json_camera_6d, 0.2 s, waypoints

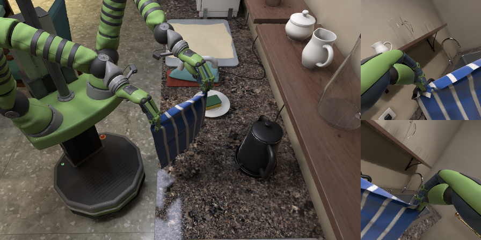R -81 18 823, 41 84 37, 59 6 -80, 0, tips 9 38 145, 23 40 144, 9 51 148. L 85 -110 935, 40 84 36, -59 -6 80, 0, tips 13 -36 146, 22 -45 142, 6 -48 143. Camera 991, 1 -65 -76
{"right": {"position": [-0.081, 0.018, 0.823], "rotation": [0.696, -0.545, 0.468, 0.590, 0.063, -0.805], "gripper": 0.000, "thumb": [0.009, 0.038, 0.145], "index": [0.023, 0.040, 0.144], "middle": [0.009, 0.051, 0.148]}, "left": {"position": [0.085, -0.110, 0.935], "rotation": [-0.698, 0.536, -0.475, -0.593, -0.059, 0.803], "gripper": 0.000, "thumb": [0.013, -0.036, 0.146], "index": [0.022, -0.045, 0.142], "middle": [0.006, -0.048, 0.143]}}

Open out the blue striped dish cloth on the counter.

{"right": {"position": [-0.082, 0.024, 0.820], "rotation": [0.705, -0.531, 0.469, 0.585, 0.063, -0.808], "gripper": 0.000, "thumb": [0.017, 0.070, 0.138], "index": [0.017, 0.025, 0.134], "middle": [0.005, 0.032, 0.137]}, "left": {"position": [0.090, -0.103, 0.931], "rotation": [-0.710, 0.532, -0.461, -0.579, -0.069, 0.812], "gripper": 0.000, "thumb": [0.017, -0.066, 0.141], "index": [0.019, -0.031, 0.135], "middle": [0.006, -0.040, 0.139]}}
